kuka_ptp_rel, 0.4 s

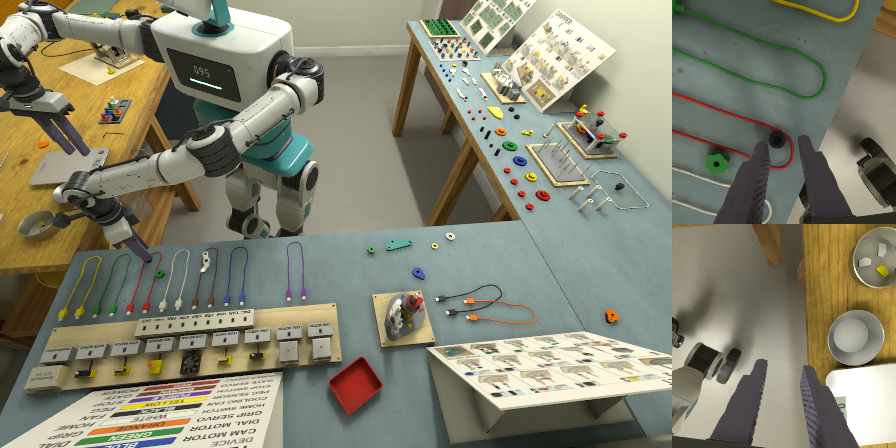R joints 109 70 -96 116 -79 98 28, 388 -323 197, 0 0 -100, 32 -95 1, 34. L joints 90 -4 -108 58 100 -75 31, 517 -44 34, 0 1 -100, -49 -87 -1, 30. Torso joints 368. Base. Camera 691 617 782, -54 -23 -81, -43 90 2

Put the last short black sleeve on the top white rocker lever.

L: PTP_REL {A1 -0.97, A2 -0.46, A3 0.21, A4 -2.87, A5 -0.25, A6 -0.15, A7 -2.21}
